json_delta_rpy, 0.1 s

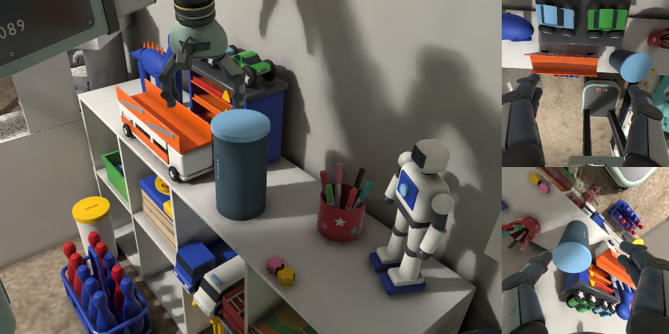R 531 -3 305, 14 13 -98, -69 72 0, 99, tips 0 -59 146, 12 58 147, -12 57 147. L 649 231 424, 0 0 -100, 0 -100 0, 126, tips 0 75 145, 12 -74 147, -12 -74 147. Camera 157 -620 650, 50 66 -56, 80 -61 1

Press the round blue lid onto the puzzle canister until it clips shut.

{"done": true}
